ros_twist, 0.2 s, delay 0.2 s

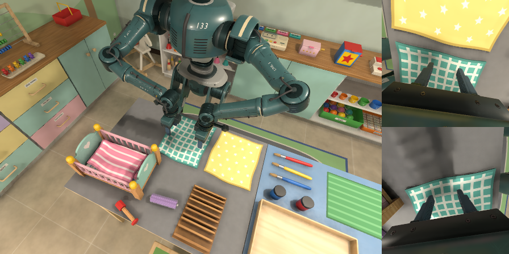R 354 54 59, 1 0 -100, -100 -8 -1, 56. L 338 219 59, 0 -1 -100, 100 8 0, 57. Base. Camera 806 394 846, -52 -27 -81, -50 86 4

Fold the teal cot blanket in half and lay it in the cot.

right_twist: {linear: {x: -0.002, y: 0.004, z: -0.001}, angular: {x: 0.00, y: 0.00, z: 0.00}}
right_gripper: {position: 0.056}
left_twist: {linear: {x: 0.000, y: 0.000, z: 0.000}, angular: {x: 0.00, y: 0.00, z: 0.00}}
left_gripper: {position: 0.057}
cmd_vel: {linear: {x: 0.000, y: 0.000}, angular: {z: 0.00}}
